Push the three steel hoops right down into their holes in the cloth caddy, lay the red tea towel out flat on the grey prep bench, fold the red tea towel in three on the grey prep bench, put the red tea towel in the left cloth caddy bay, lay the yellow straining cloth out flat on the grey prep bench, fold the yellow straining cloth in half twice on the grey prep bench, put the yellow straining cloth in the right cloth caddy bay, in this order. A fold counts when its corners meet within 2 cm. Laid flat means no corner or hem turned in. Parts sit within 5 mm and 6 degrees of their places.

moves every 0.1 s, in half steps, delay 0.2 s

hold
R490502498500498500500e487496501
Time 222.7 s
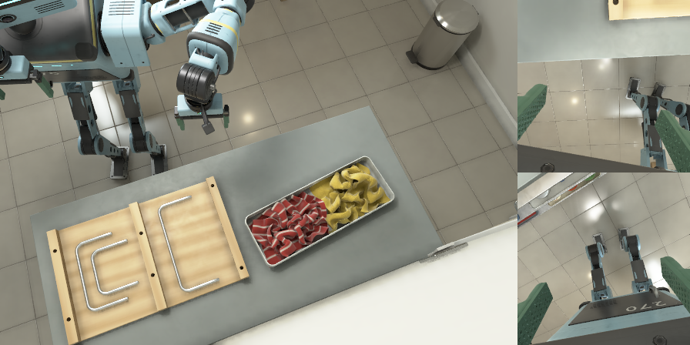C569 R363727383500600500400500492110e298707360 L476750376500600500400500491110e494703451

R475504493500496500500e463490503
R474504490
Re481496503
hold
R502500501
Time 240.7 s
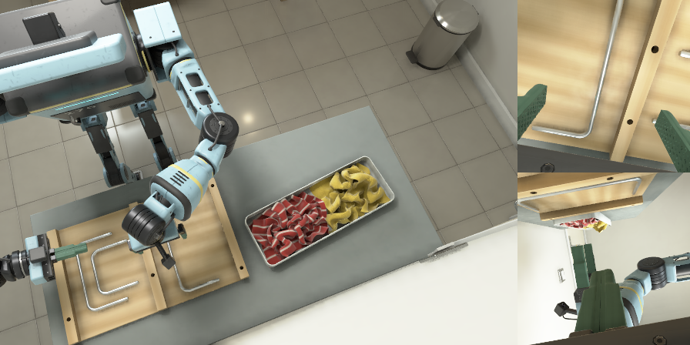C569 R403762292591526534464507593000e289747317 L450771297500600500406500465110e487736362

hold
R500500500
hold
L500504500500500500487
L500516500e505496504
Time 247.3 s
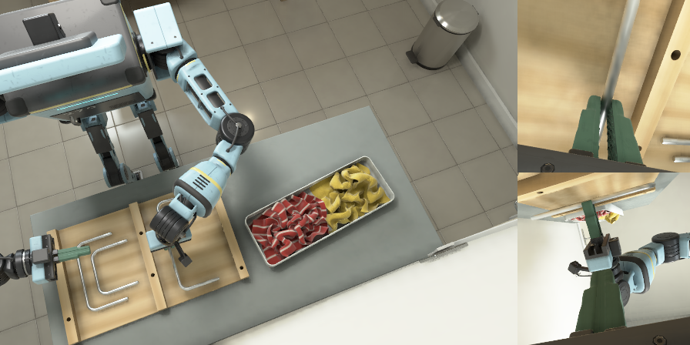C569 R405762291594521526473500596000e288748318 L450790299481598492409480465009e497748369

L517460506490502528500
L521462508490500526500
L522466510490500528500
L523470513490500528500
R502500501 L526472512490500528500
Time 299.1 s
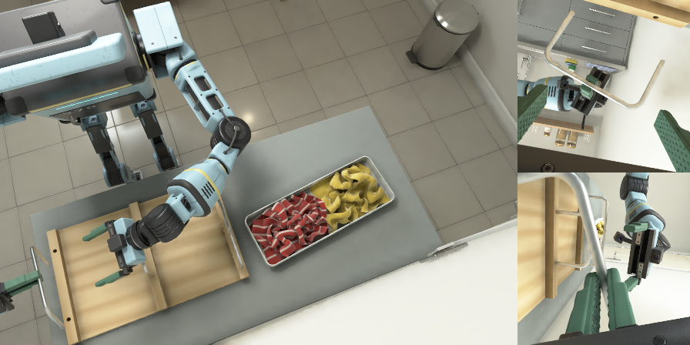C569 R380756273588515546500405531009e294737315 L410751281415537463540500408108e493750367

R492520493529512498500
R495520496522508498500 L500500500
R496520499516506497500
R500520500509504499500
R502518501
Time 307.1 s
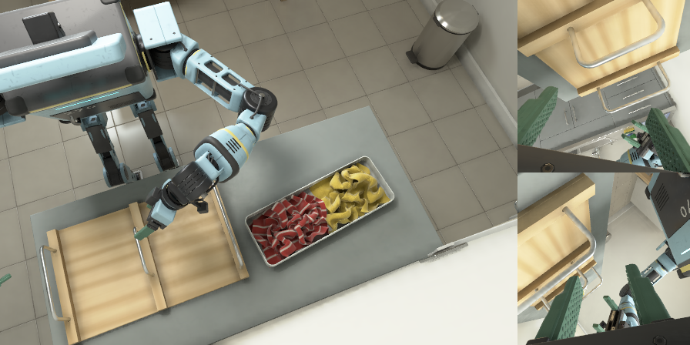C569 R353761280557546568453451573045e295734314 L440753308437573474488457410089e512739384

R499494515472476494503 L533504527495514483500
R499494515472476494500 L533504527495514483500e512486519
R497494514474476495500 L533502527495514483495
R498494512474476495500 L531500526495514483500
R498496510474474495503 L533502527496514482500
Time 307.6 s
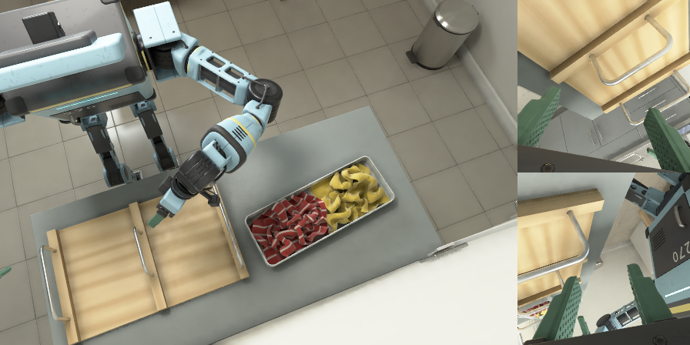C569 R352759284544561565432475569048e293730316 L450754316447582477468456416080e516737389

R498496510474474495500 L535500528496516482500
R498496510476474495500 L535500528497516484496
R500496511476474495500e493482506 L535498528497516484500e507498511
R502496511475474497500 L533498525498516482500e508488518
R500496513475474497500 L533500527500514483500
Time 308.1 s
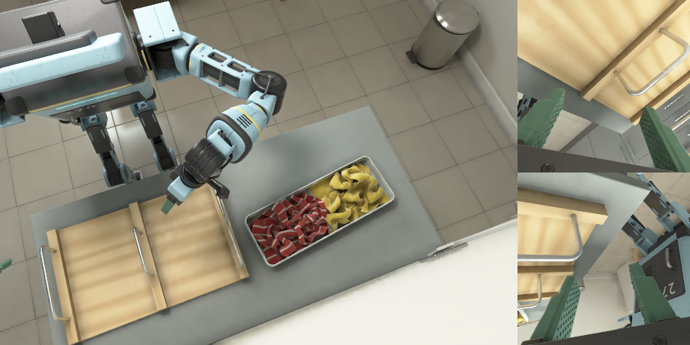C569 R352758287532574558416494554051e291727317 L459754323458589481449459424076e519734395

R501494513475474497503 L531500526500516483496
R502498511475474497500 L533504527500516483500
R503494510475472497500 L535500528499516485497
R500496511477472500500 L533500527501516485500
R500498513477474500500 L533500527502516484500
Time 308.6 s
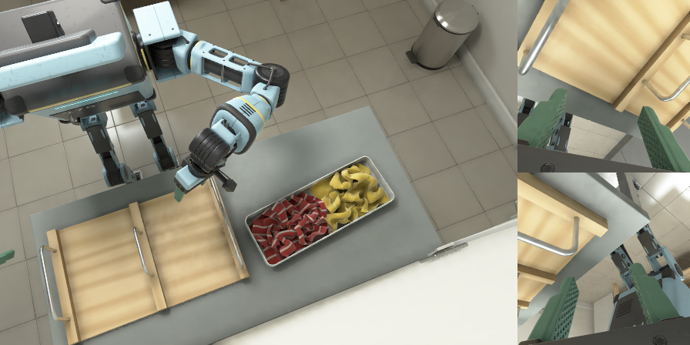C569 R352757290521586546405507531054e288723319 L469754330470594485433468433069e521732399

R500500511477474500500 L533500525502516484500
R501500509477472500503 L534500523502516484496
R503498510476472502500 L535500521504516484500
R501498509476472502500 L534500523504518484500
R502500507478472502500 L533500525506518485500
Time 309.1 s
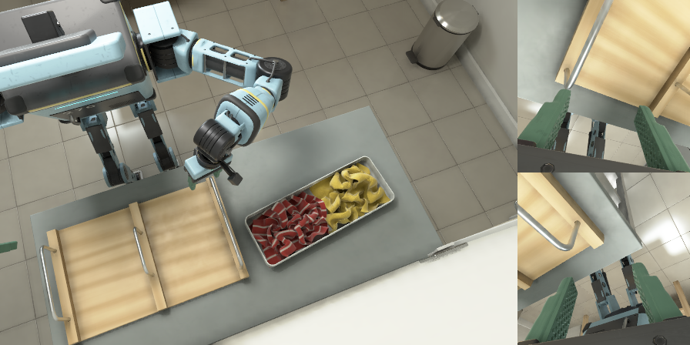C569 R353756292512594531401511506057e286721321 L477754337481598490420479443065e523731404

R502500507477472504503 L533502527506516485496e507482522
R502500507477474504500e493492508 L533502527506516485500e506474524
R501498509477474504500 L530498528505518487500e504476525
R501496509480478503500 L525496524506514489500
R500498506486482503500 L521498518505510491500e501488513
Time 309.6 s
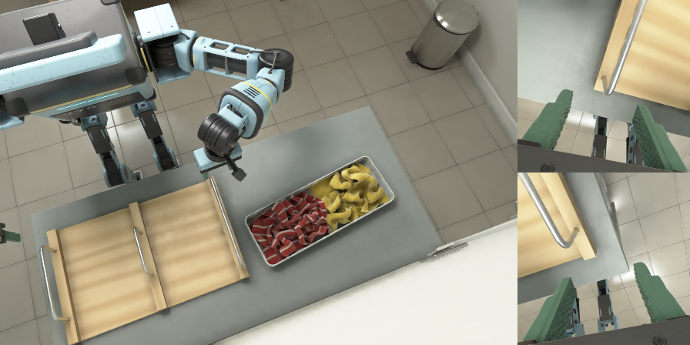C569 R353756295503599511403506478060e284720322 L486754344494600496410493457061e524728409

R501500503492490504500 L514500509504506495500
L503500503501502498503
R500500500 L500500500500500500500
L500500500500500500495
hold
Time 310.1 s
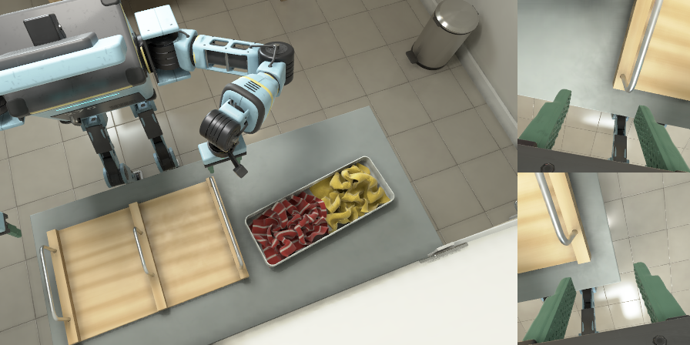C569 R353756296500600500407500464060e284719323 L491754348500600500406500465064e525725412

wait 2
B500501500
B499503500
B499506500
B499509500
B499511500
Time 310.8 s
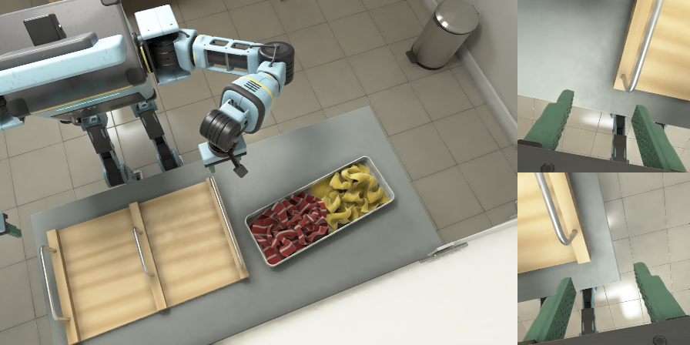C569 R353756296500600500407500465060e284719323 L491753348500600500407500465059e525725412

B498513500
B498516500
L500500500 B497518500
B497520500
B497523501
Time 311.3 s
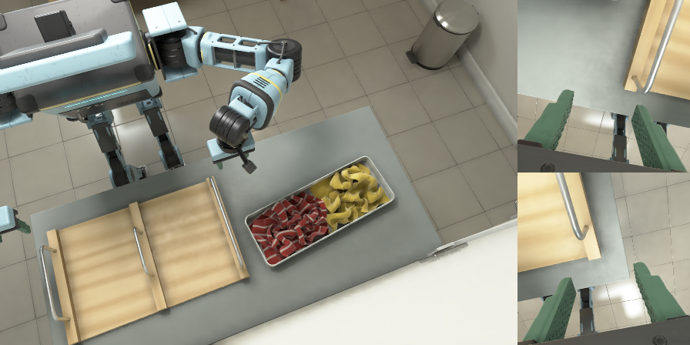C569 R359756299500600500406500465060e290719326 L497753351500600500407500465059e531725415

B497525501
B497526500
B496528500
B496530500
B496531500
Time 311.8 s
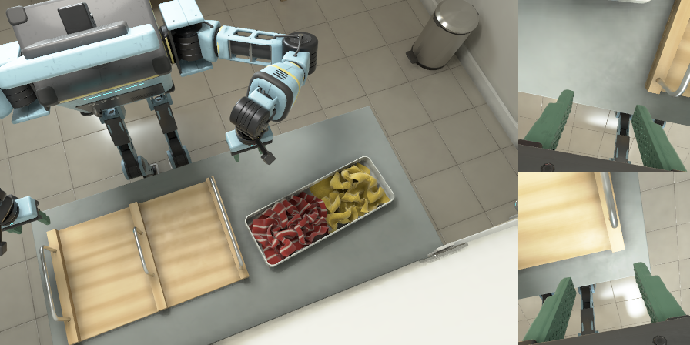C569 R370756305500600500407500464060e301719332 L507754357500600500407500464059e542725421

B496533501
B495534501
B495535500
B495536500
B495538501
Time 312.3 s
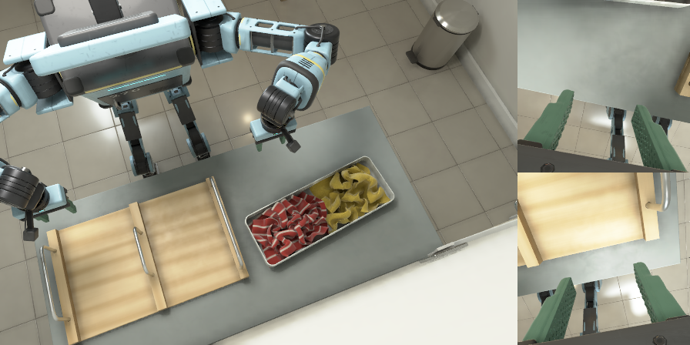C569 R385756313500600500407500464060e317719340 L522754365500600500407500464059e558725430

B495539501
B495539500
B495539500
B495540500
B495540501
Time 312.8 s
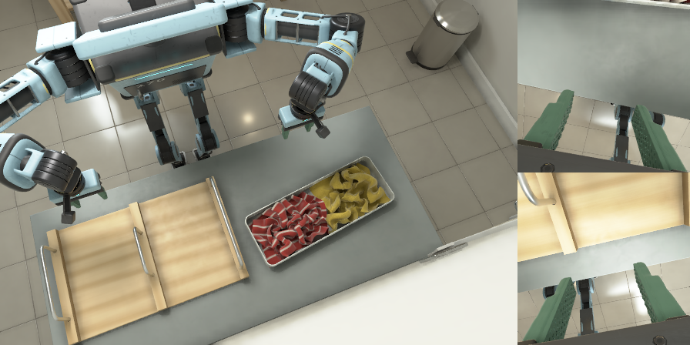C569 R405756323500600500407500464060e336719350 L543754376500600500407500464059e576725440

B494539501
B494540501
B495540500
B495539500
B495538500
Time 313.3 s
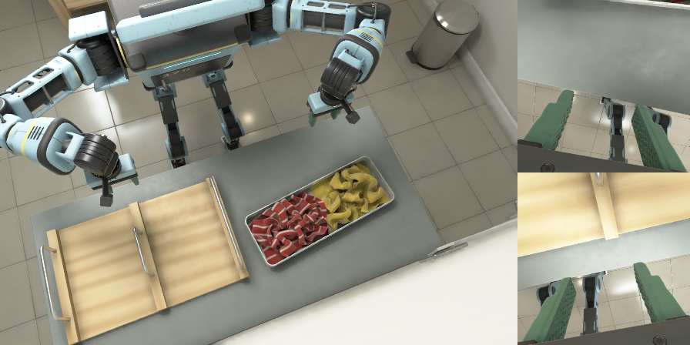C569 R425756334500600500407500464060e355719360 L562754386500600500407500464059e596725451

B495537501
B495536501
B495536500
B496535500
B496533500
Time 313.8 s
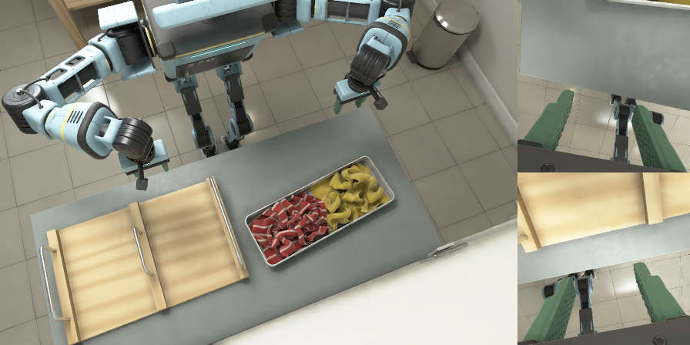C569 R444756344500600500407500464060e374719370 L581754397500600500407500464059e614725461

B496531501
B496530500
B496528500
B496526500
B497524501
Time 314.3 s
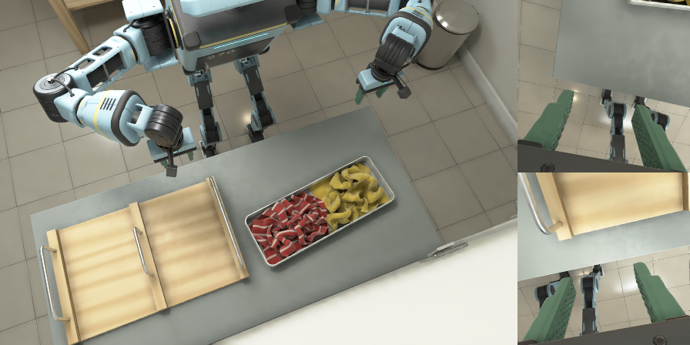C569 R460756352500600500407500464060e390719379 L597754405500600500407500464059e630725470

B497523501
B497520500
B497518500
B498516500
B499513500
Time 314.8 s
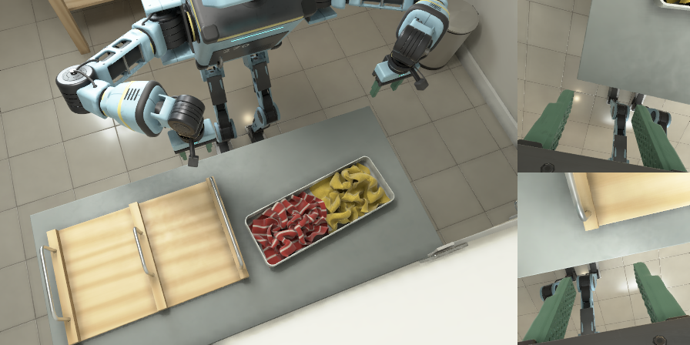C569 R472756358500600500407500464060e401719385 L608754412500600500407500464059e641725476

B499511500
B499509500
B499506500
B499503500
hold
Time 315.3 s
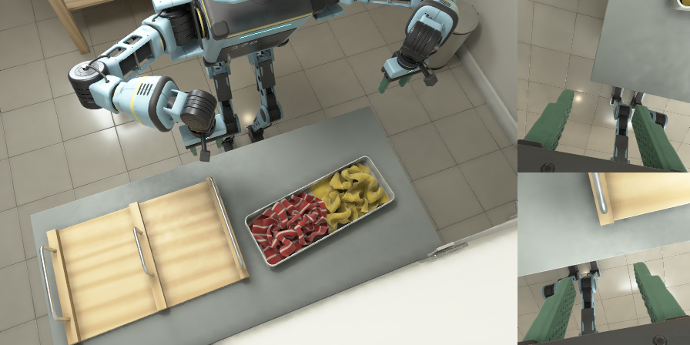C569 R478756362500600500407500464060e408719388 L615754415500600500407500464059e648725479

hold
hold
hold
R515502495500498500504
R531504486500498500511
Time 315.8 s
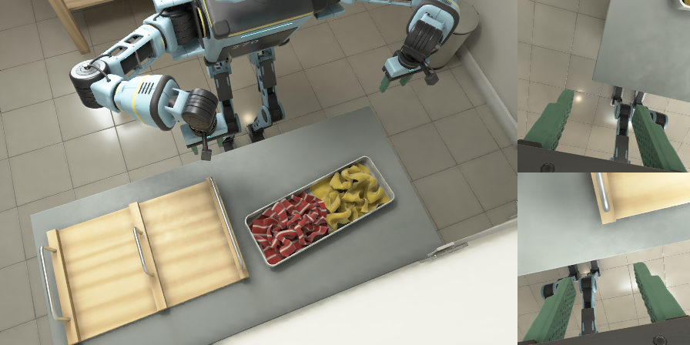C569 R478756362500600500407500464060e408719389 L615754415500600500407500464059e648725480

R548506475500498500500
R559508469500496500507
R567508470500494500500
R568508473500494500507
R566508472498496499500
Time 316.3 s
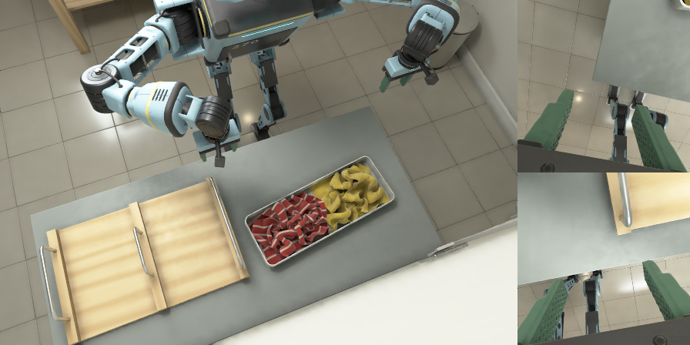C569 R488757357500600500408500461078e417718384 L615754415500600500407500464059e648725480

R565510469498496499508e565494482
R565510469500494500500
R565510471500494500507
R566512474498496499500
R568508474498496499507
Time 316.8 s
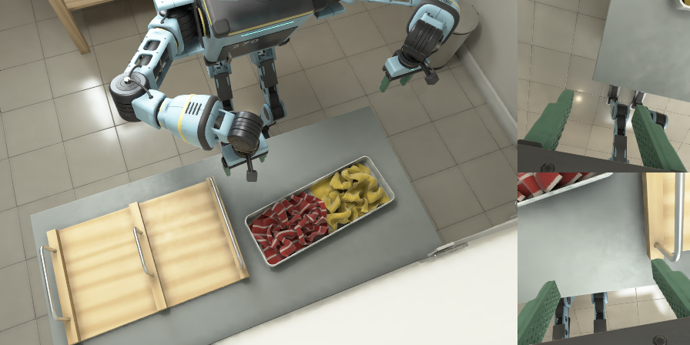C569 R506759349500600501410500457093e436717378 L615753415500600500407500464059e648724480

R568508473498494499500
R566508472499494497503
R554506476
R539504483500498500500
R521504491
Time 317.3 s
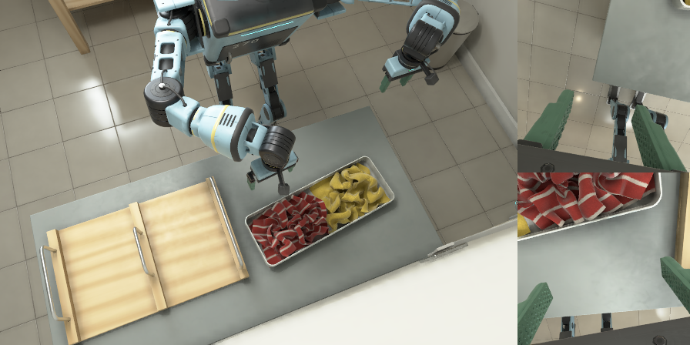C569 R524762342500600500412500452110e456719376 L615754415500600500407500464059e648724480

hold
R500500500498500499500
hold
hold
B501500500
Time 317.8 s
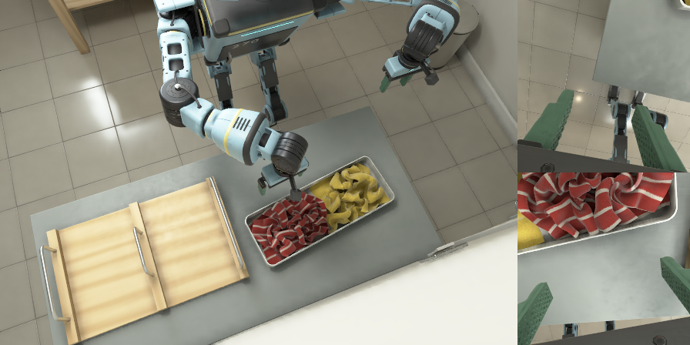C569 R530763340500600500413500452110e463719377 L615754415500600500407500464059e648724480

B510500500
B525500500
B538500500
B544500500
B540500500
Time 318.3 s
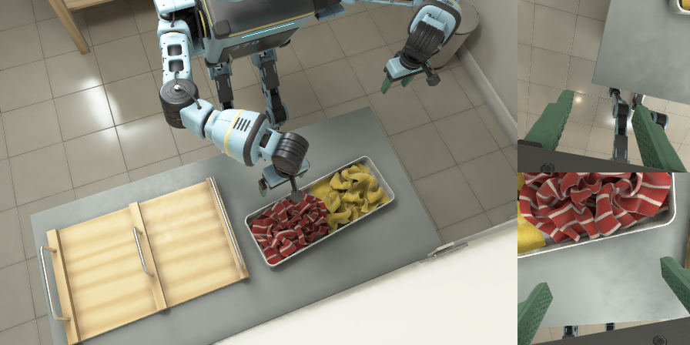C569 R530762338500600499413500451110e465719372 L616753414500600499407500464059e650724476

B527500500
B510500500
hold
hold
hold
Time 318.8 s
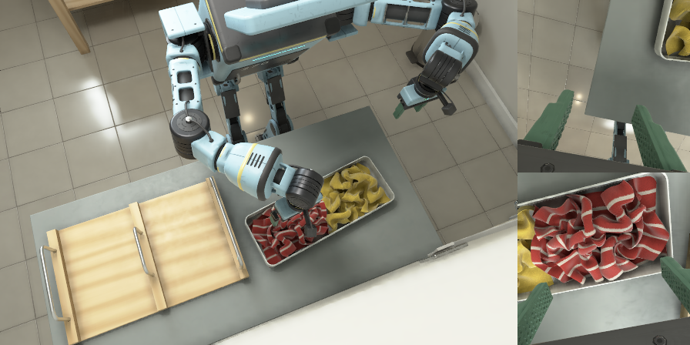C569 R538763318500600500413500452110e471719356 L623754394500600500407500464059e656724459

hold
hold
hold
hold
hold
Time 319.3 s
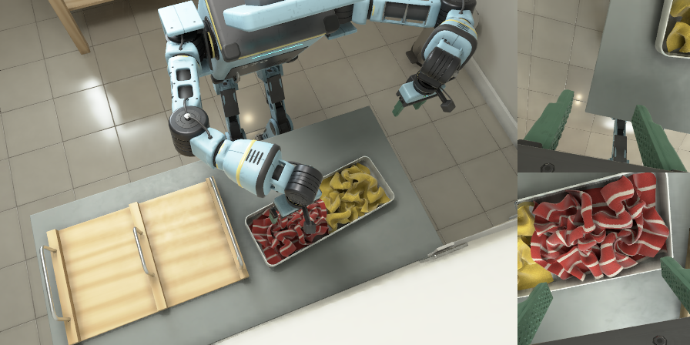C569 R537763320500600500413500452110e471719357 L623754395500600500407500464059e656724460

hold
R491504496 L490502486500504500504
R481508493 L479504471500510500511
R473514487 L467506451500516500500e481484454
R468518483 L457508439500522500507e473476442
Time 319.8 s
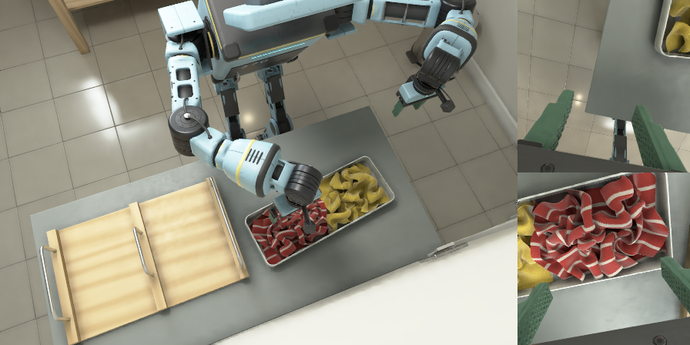C569 R537763320500600500413500452110e470719357 L622754395500600500406500465060e656724459

R464518482 L452508435500524500500
R466516483 L450508434500524500507
R473514487 L450510434500522500500
R479510492 L452512435498522499507e460496437
R489506496 L451512436498524499500
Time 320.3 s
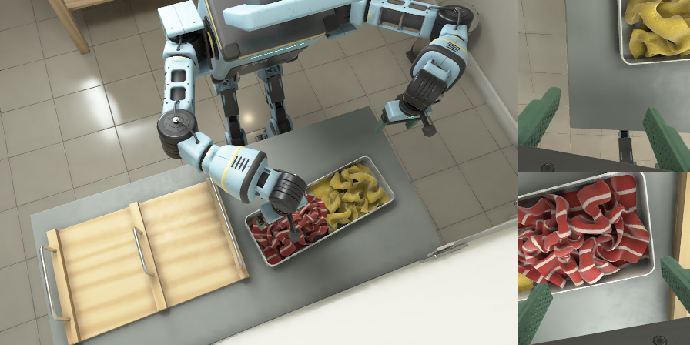C569 R528767315500600500413500452110e463722355 L611756379500600501401500484085e648721443

L451510438500524500508
L453510439499522502500
L456508436497522501507
L456508436498522499500e443496448
L453510439500522500503
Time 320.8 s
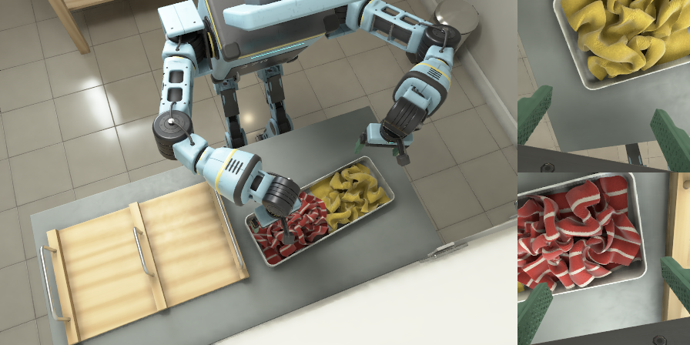C569 R525768314500600500413500452110e461723355 L599758363500600501400500503100e635721426

L460508448500518500500
L474506462498514499500
L488500480
hold
hold
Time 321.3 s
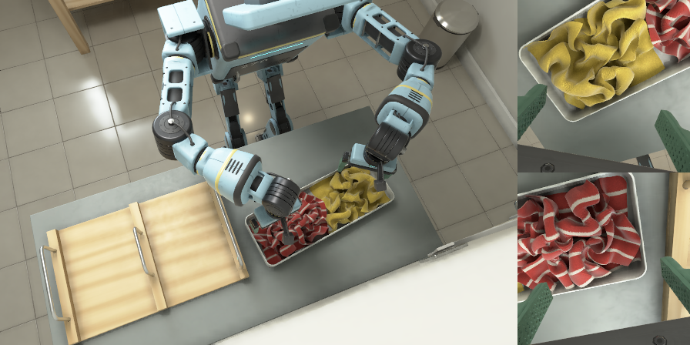C569 R525769314500600500413500452110e461722355 L587761346500600501403500524110e621721414

L500500500500500500500
hold
R499500502 L496500499500500500494
R493496506 L485508499500494500500
R488494510500498500500 L473516498500486500488
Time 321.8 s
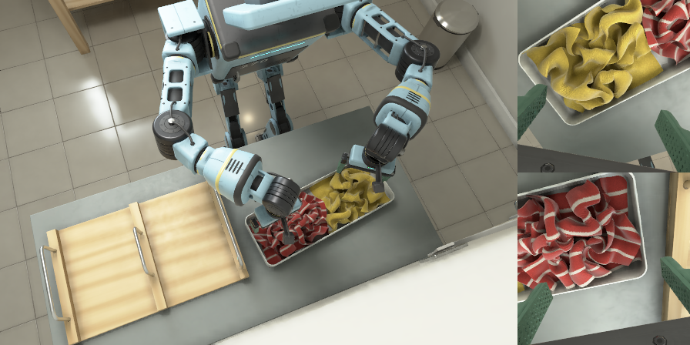C569 R526768314500600500413500452110e461722355 L586761346500600500403500524110e620721413

R479492516500496500500 L460524498500478500500
R475490520500494500500 L454526497500472500487
R472490523500494500500 L451528494500468500500e474504484
R472492523500494500500 L452528492500468500488
R473492526 L448526495500468500500
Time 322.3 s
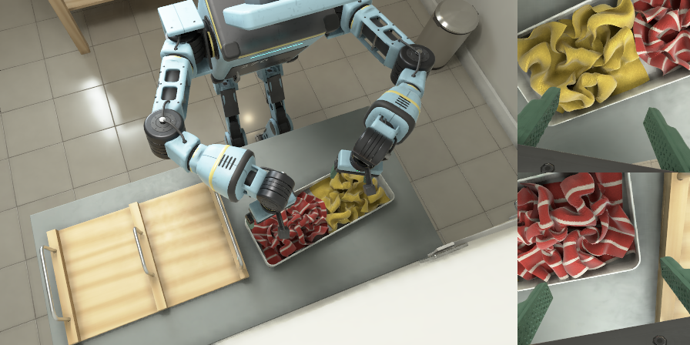C569 R522767317500600500414500450110e455721356 L579765345500600500401500512085e617723411

R473486526500496500500 L446524495500468500488
R473490526502494501500 L448532495500470500500
R472492523502494501500 L450536496500470500491
R472492523500494500500e467492509 L456540498499472502500
R474492524500496500500 L462542498499476502493
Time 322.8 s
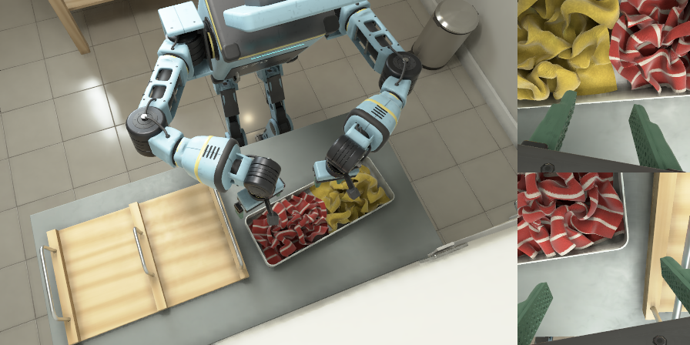C569 R514764325500600500417500445110e445721357 L564773343500600500402500479054e608726406

R480494520502496501500 L469544497500480500500
R484498513 L476546495500482500496
R492500505500498500500 L481542495500486500500e485514494
L484536496500490500500
L490520498
